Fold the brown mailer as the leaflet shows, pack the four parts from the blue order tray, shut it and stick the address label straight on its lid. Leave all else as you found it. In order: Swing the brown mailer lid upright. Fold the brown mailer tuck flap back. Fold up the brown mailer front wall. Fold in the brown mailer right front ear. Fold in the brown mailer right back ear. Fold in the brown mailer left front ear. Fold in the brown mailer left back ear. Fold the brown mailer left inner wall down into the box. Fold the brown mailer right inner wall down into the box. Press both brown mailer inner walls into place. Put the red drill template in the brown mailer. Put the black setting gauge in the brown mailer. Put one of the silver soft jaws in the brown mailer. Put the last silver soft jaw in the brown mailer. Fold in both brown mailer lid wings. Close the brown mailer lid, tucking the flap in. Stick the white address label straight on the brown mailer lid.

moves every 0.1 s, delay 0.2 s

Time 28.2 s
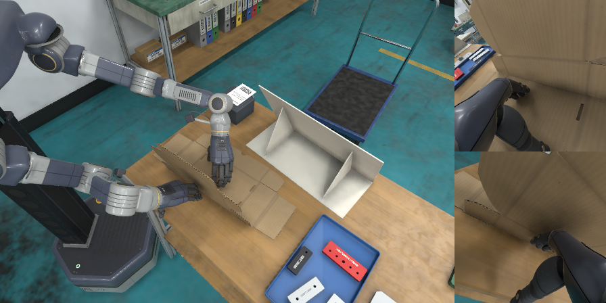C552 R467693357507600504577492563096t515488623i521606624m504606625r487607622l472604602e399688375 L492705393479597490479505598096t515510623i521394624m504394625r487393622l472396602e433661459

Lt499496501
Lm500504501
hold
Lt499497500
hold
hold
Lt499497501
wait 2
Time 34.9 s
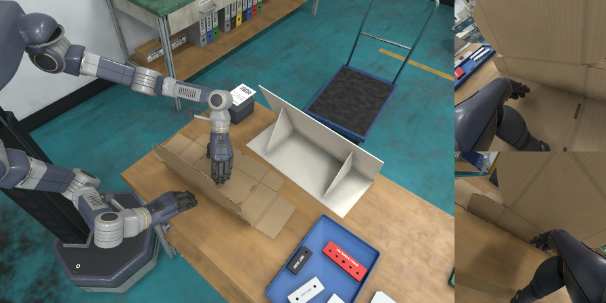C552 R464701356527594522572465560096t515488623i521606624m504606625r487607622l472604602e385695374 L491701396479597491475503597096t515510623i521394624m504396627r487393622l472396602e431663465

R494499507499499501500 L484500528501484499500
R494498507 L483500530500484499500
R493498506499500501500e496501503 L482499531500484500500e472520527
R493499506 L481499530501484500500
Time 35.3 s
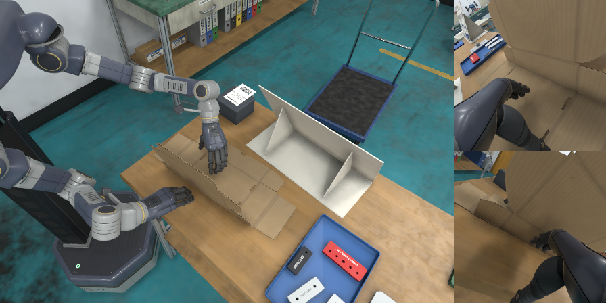C552 R461700359526594521572467561096t515488623i521606624m504606625r487607622l472604602e382696374 L485701407483598487454503589096t515512623i521394624m504394625r487393622l472396602e421673479

R493499506500499501500 L483500528501484500500
R493499506499499501500 L485500526501485500500
R494499507 L488500519501485500500
R494500507499500501500 L491500512501485500500
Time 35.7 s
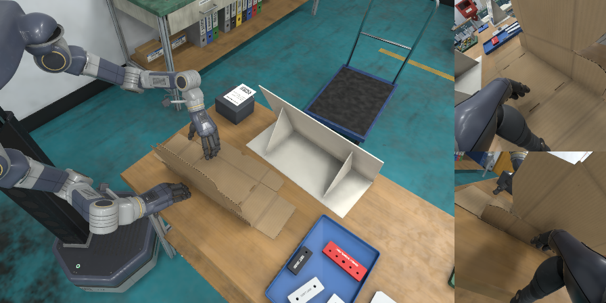C552 R458699362524595520572468562096t515488623i521606624m504606625r487607622l472604602e379697375 L478700420487598484433503575096t515512623i521394624m504394625r487393622l472396602e408681487

R494500506 L495501505501490500500
R494499505500499501500 L498504501
R493499505500499502500 L499507500
R493499506499500502500 L499510500500500500500
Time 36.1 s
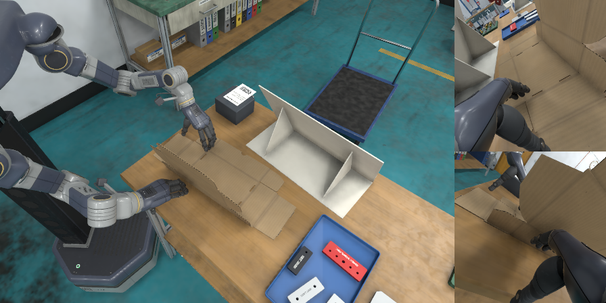C552 R456699365523595519572470562096t515488623i521606624m504606625r487607622l472604602e376698374 L476701424490598483421503561096t515512623i521394624m504394625r487393622l472396602e403685487

R493499506 L499511500
R494499505499499500500 L499511500
R496499503 L499508500
hold
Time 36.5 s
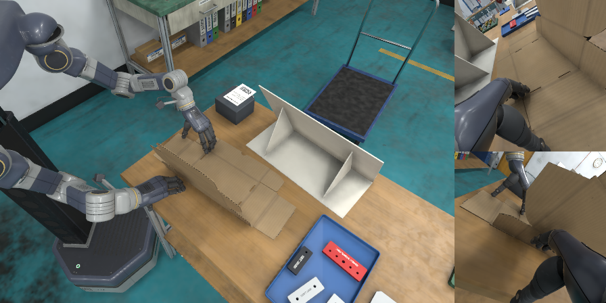C552 R453699367521596518573473563096t515488623i521606624m504606625r487607622l472604602e373698373 L476705425491598482421503561096t515512623i521394624m504394625r487393622l472396602e400687487

Lm499500501
hold
R500499501500500501500 Lt499500500
R503496505499500502500
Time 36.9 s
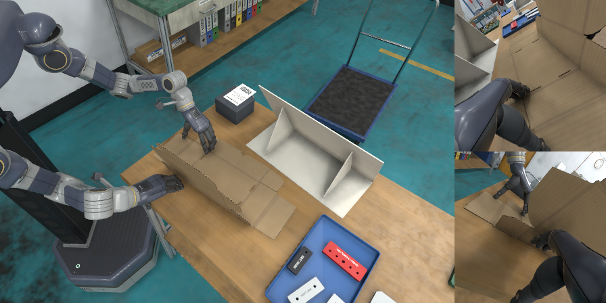C552 R453699368521596518572473564096t515488623i521606624m504606625r487607622l472604602e373698373 L476705425492598482421505561096t516512623i521394624m505394625r487393622l472396602e400687487

R506493509497500503500 Lm498499501
R508492510497500504500
R508493510497500504500
R508493511496500504500
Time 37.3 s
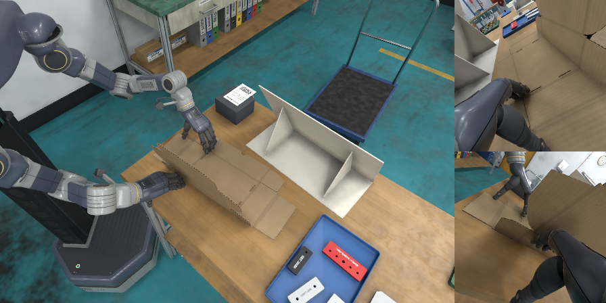C552 R455697371517597515573477565096t515488623i521606624m504606625r487607622l472604602e378696377 L476705425492598482421505561096t516513623i521394624m505394625r487393622l472396602e400687487

R508493511496500504500
R508494511496500504500 Lt499499500m497498501
R509495511496500504500
R509496511496500504500
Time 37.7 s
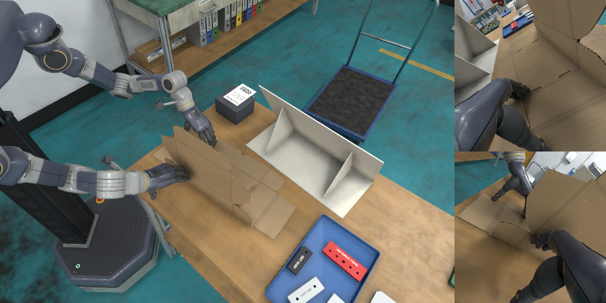C552 R458694375510599510574486565096t515488623i521605625m504605626r487607622l472604602e385692381 L476705425492598482421505561096t515513623i521394624m505394625r487393622l472396602e400687487

R509498511495500505500i500503499e512490511
R509500512495500505500
R509501512496500504500i500505498
R506500508498500503500i500506498 Lm498498500
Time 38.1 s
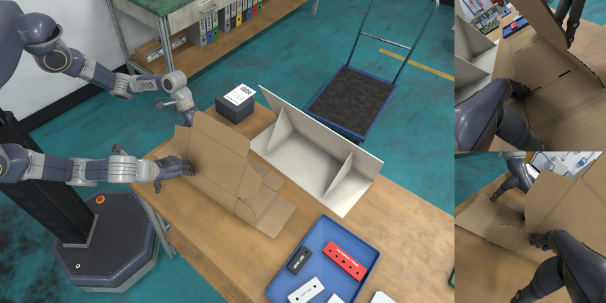C552 R462693379503600503575496566096t515488623i521602625m504606625r487607622l472604602e390688385 L476705425492598482421505561096t515513623i521394624m504394625r487393622l472396602e400687487

R502500503i501508497
Ri501509497 Lt499498500
Ri501509497
Ri501509497
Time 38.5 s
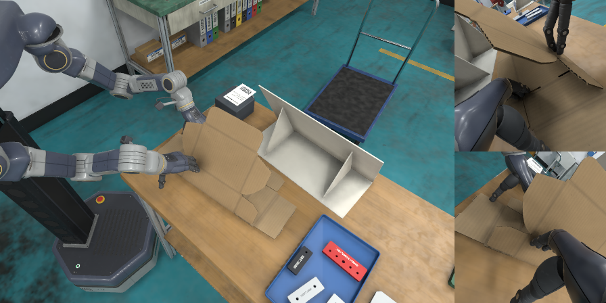C552 R463693382499600500575501566096t515488623i520602625m504606625r487607622l472604602e392687386 L476705425492598482421505561096t515513623i521394624m504394625r487393622l472396602e400687487

Ri501508497 Lm499498501
Ri501508497 Lt499497501
Lt500496501
Lt500495501
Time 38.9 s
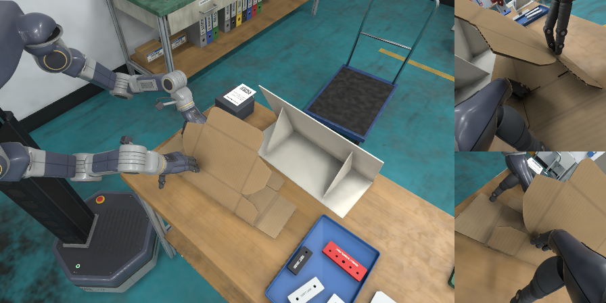C552 R463693382499600500575501566096t515488623i521605624m504606625r487607622l472604602e392687386 L476705425492598482421505561096t515512622i521394624m504393625r487393622l472396602e400687487

hold
hold
Ri501505498
Ri501504498 Lt499497500
Lm499500500
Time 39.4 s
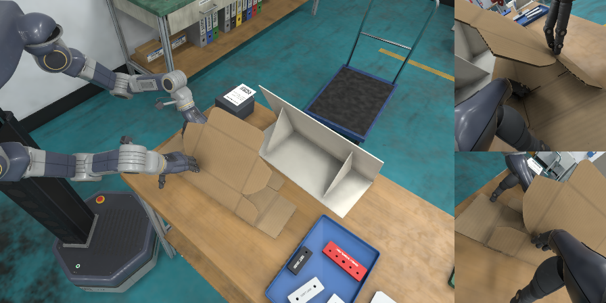C552 R464693382499600500575501566096t515488623i521607624m504606625r487607622l472604602e392687386 L476705425492598482421505561096t516510623i521394624m504393626r487393622l472396602e400687487

hold
Ri501503499 Lt499496501
Lt499496501
Ri501502499
